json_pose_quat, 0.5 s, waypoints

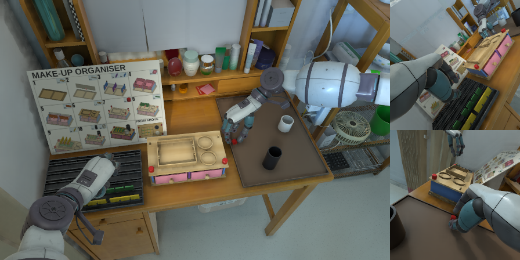R 702 48 779, -25 17 -95, 17 98 13, 12, tips 22 35 154, 23 80 155, 8 55 93. L 646 506 892, 40 -13 -91, -66 65 -38, 20, tips 21 -38 153, 29 -78 155, 5 -78 154. Base. Camera 223 443 1605, 55 -26 -79, -39 -92 4
{"right": {"position": [0.702, 0.048, 0.779], "rotation": [0.134, -0.077, -0.985, -0.076], "gripper": 0.012, "thumb": [0.022, 0.035, 0.154], "index": [0.023, 0.080, 0.155], "middle": [0.008, 0.055, 0.093]}, "left": {"position": [0.646, 0.506, 0.892], "rotation": [0.159, -0.396, 0.893, -0.142], "gripper": 0.020, "thumb": [0.021, -0.038, 0.153], "index": [0.029, -0.078, 0.155], "middle": [0.005, -0.078, 0.154]}, "base": [0.000, 0.000, 0.000]}

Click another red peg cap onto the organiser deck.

{"right": {"position": [0.701, 0.042, 0.779], "rotation": [0.131, -0.076, -0.985, -0.080], "gripper": 0.000, "thumb": [0.022, 0.047, 0.151], "index": [0.024, 0.070, 0.152], "middle": [0.009, 0.054, 0.086]}, "left": {"position": [0.647, 0.506, 0.891], "rotation": [0.161, -0.397, 0.892, -0.142], "thumb": [0.021, -0.037, 0.153], "index": [0.029, -0.079, 0.155]}}
